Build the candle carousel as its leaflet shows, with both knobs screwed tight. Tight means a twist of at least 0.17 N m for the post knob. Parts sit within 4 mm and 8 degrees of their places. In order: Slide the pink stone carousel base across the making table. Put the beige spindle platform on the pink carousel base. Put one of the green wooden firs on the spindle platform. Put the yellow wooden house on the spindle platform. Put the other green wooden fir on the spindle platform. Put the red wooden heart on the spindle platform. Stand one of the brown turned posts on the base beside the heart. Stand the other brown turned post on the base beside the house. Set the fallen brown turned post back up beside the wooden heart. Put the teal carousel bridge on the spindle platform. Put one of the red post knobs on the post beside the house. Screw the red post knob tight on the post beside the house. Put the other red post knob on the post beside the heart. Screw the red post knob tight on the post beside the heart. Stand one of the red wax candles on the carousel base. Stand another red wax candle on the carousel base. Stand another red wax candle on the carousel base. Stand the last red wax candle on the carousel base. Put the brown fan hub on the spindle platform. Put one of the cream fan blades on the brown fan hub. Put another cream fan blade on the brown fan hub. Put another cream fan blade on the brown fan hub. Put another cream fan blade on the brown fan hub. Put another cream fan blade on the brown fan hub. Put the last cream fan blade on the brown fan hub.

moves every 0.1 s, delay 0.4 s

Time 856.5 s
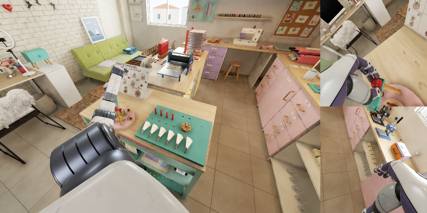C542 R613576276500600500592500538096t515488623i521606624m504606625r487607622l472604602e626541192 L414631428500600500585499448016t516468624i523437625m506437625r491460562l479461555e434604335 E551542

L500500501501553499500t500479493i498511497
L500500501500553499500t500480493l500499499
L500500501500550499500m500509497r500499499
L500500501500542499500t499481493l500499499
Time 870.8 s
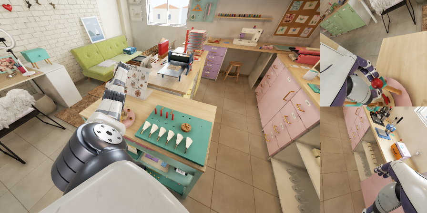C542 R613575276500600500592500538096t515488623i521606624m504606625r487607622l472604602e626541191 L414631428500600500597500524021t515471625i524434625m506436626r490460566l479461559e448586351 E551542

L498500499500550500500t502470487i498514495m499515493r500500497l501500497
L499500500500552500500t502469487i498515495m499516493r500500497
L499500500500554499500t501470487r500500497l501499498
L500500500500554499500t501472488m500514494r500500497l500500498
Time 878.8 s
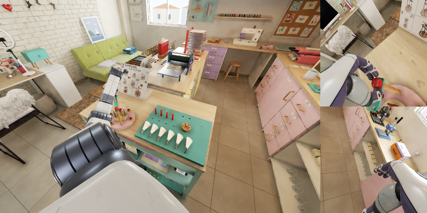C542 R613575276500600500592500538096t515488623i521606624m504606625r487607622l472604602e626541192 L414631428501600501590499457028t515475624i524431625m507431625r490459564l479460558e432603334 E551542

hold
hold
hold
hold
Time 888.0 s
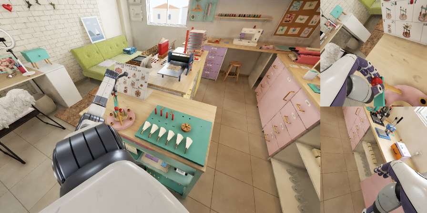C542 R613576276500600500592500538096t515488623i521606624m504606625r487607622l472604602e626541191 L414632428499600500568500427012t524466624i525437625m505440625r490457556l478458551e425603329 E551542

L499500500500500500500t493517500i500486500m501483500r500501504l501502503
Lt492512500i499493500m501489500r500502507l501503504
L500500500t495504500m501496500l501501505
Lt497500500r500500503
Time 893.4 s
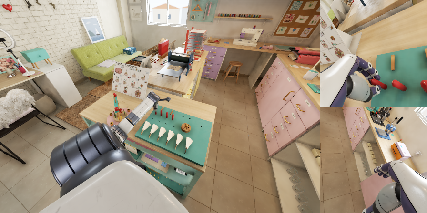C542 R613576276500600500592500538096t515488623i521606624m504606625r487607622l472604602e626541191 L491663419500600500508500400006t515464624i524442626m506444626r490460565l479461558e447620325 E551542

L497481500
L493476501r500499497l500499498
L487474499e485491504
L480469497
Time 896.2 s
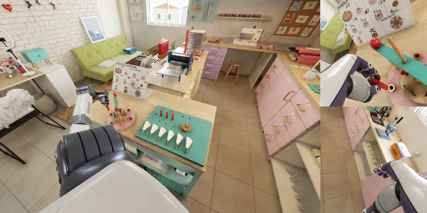C542 R613576276500600500592500538096t515488623i521606624m504606625r487607622l472604602e626541191 L400646412501600503501503400004t515463624i524442625m506446625r490458556l478458551e417613308 E551542

Lt501487496i498509497m500504498r500499500
L500501500
L499504500502500499500
L497508500503500499500
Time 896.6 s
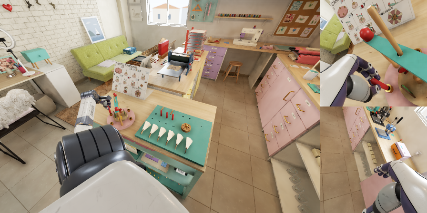C542 R613576276500600500592500538096t515488623i521606624m504606625r487607622l472604602e626541191 L400653414500600503501503400004t515463624i524442625m506446625r490458556l478458551e419614309 E551542

L498507500
hold
hold
hold
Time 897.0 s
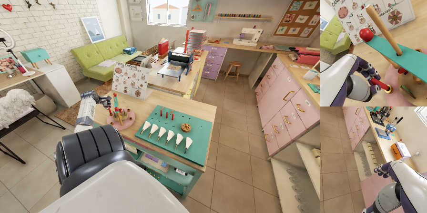C542 R613576276500600500592500538096t515488623i521606624m504606625r487607622l472604602e626541191 L400654414500600505501505400004t515463624i525442625m506446625r490457556l478458551e419614309 E551542

hold
L500500499500500499500
L500502500
L499504500
L500506500
L500506500i497510496
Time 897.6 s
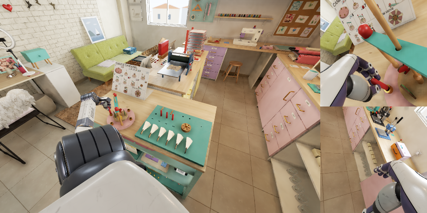C542 R613576276500600500592500538096t515488623i521606624m504606625r487607622l472604602e626541191 L399656414501600507501507400004t515463624i525442625m506446625r490457556l478458551e419615309 E551542

L500500500
hold
hold
hold
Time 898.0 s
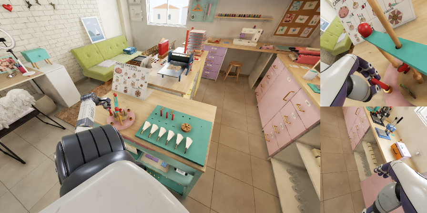C542 R613576276500600500592500538096t515488623i521606624m504606625r487607622l472604602e626541192 L399657414502600507501507400004t515463624i525442625m506446625r490457556l478458551e420615309 E551542

hold
hold
L500498500
L500497500
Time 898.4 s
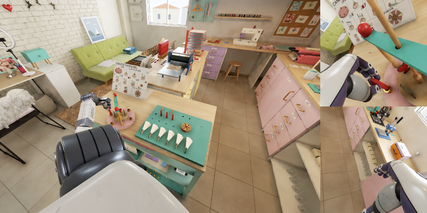C542 R613576276500600500592500538096t515488623i521606624m504606625r487607622l472604602e626541191 L399656414502600507501507400004t515463624i524442625m506446625r490457556l478458551e420615309 E551542

L499497500
hold
hold
hold
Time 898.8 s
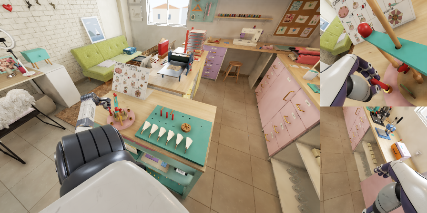C542 R613576276500600500592500538096t515488623i521606624m504606625r487607622l472604602e626541192 L399656414502600507501507400004t515463624i524442625m506446625r490457556l478458551e420615309 E551542

hold
L501500500499500501500
hold
L501502500499500501500
L501505500
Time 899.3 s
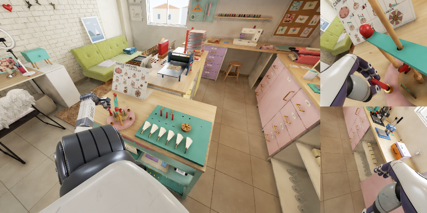C542 R613576276500600500592500538096t515488623i521606624m504606625r487607622l472604602e626541191 L399656414502600507501507400004t515463624i524442625m506446625r490457556l478458551e419615309 E551542

L501507500
L500507500
L500506500
L500506500
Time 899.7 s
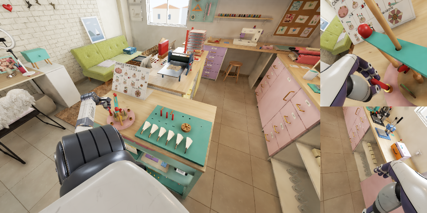C542 R613576276500600500592500538096t515488623i521606624m504606625r487607622l472604602e626541191 L399656414500600505501505400004t515463624i524442625m506446625r490457556l478458551e419615309 E551542

L500507500
L500507499
hold
L500500500
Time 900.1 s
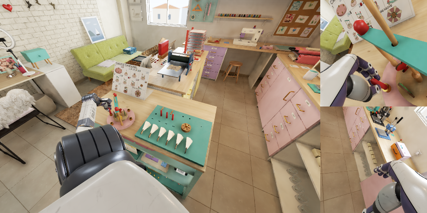C542 R613576276500600500592500538096t515488623i521606624m504606625r487607622l472604602e626541191 L400659414500600505501505400004t515463624i524442625m506446625r490457556l478458551e420615309 E551542

hold
hold
hold
hold
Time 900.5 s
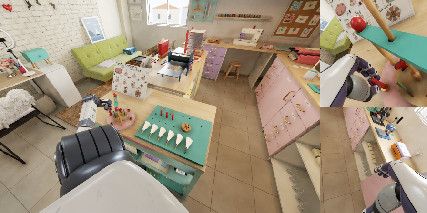C542 R613576276500600500592500538096t515488623i521606624m504606625r487607622l472604602e626541192 L400660414500600506501506400004t515463624i524442625m506446625r490457556l478458551e420616309 E551542

hold
Lt502489497i498509497m500503499
L500501500t501495499i499504499m500501500
Lt500501500i500499500m500499500
Lt500503500i500497500m500497500
Lt500505500i500496500m500495500
Lt500514500i501486500m500484500r500501502l500501503
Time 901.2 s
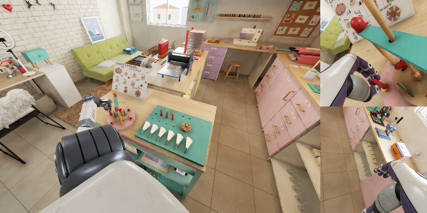C542 R613576276500600500592500538096t515488623i521606624m504606625r487607622l472604602e626541192 L400660414500600505501505400004t515463624i524442625m506446625r490457556l478458551e420616309 E551542

Lt500512500i500489500m500484500r500502506
Lt500508500i499493500m500490500r500501505l500502506
Lt500502500i499499500l500501504
Lm501500500r500500502l500500503
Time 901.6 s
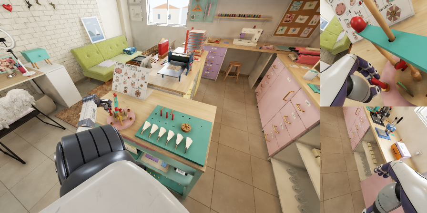C542 R613576276500600500592500538096t515488623i521606624m504606625r487607622l472604602e626541192 L400660414500600505501505400010t515466624i524439626m506443625r490457556l478458551e420616309 E551542

Lr500500502l501500502
hold
L500499500r500500502
L500490500l500500501
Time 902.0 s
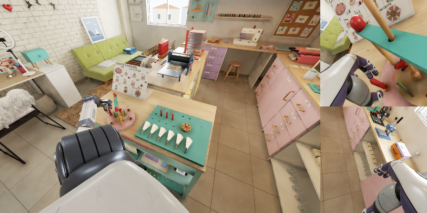C542 R613576276500600500592500538096t515488623i521606624m504606625r487607622l472604602e626541192 L400660414500600505501505400035t515478624i524428626m506428625r490459562l478461556e420616309 E551542

L500479499
L500469500r500501501
L500467502
L502460505r500501501
L504454507500498500500
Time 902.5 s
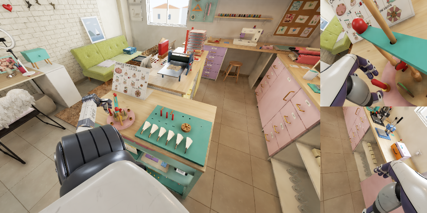C542 R613576276500600500592500538096t515488623i521606624m504606625r487607622l472604602e626541191 L400658414501600505501505400034t515478624i524428626m507428625r490459565l479461559e420616309 E551542

L510445511499495500500
L518441513498492500500
L530444513498490500500
L542451512498488500500
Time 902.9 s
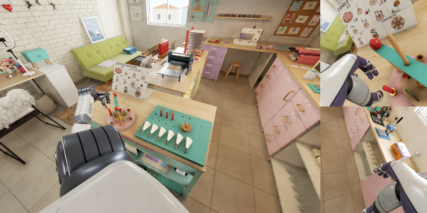C542 R613576276500600500592500538096t515488623i521606624m504606625r487607622l472604602e626541191 L400644415500600506501506400034t515478624i524428626m507428625r490460566l479461559e417613310 E551542

L553464509498488500500
L561477506498488500500
L565493503498489499500
L566503501499490499500
